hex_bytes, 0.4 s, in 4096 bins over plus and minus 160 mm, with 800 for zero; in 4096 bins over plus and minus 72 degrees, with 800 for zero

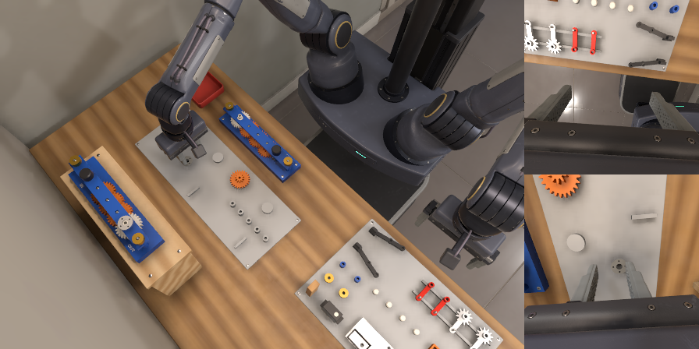R -221 933 474, 0 100 0, -74 0 -68, 38. L 322 821 214, 0 100 0, -70 0 71, 110. Base. Camera 990, -4 91 41, 100 4 0

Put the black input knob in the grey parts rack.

A635606FB800800800A7C800800800800800800000800800800
